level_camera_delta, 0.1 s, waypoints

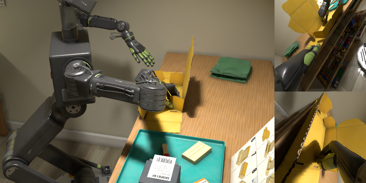R 144 874 1363, 47 85 -22, 43 0 90, 0, tips 15 40 123, 18 53 125, 3 51 124, -13 49 121, -27 49 109. L -18 857 1765, 4 100 -4, -73 6 68, 30, tips 55 -104 75, 27 -143 97, 5 -153 102, -17 -144 97, -40 -121 88. Base. Camera 1732, -1 50 86, 100 2 0

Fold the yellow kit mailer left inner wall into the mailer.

R499507498500500502500t504528485i501482492m501494496r500498499l500500500 L494521502499488504501t500500500i500500499m500499500r500500501l500498497 B500500500
